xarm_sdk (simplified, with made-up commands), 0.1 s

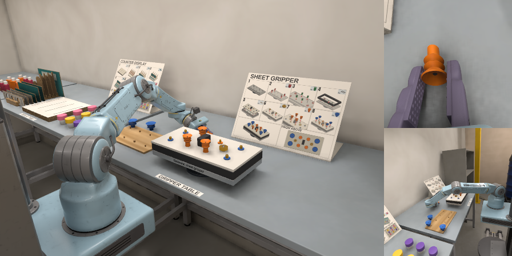R 682 103 866, 1 -89 -46, -100 -1 0, 25. Base. Camera -243 -644 1370, 69 62 -37, 66 -75 -4
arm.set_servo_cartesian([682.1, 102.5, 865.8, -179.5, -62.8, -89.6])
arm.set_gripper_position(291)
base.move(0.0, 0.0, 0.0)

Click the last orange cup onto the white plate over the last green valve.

arm.set_servo_cartesian([681.9, 102.1, 872.5, -179.6, -62.0, -89.5])
arm.set_gripper_position(254)
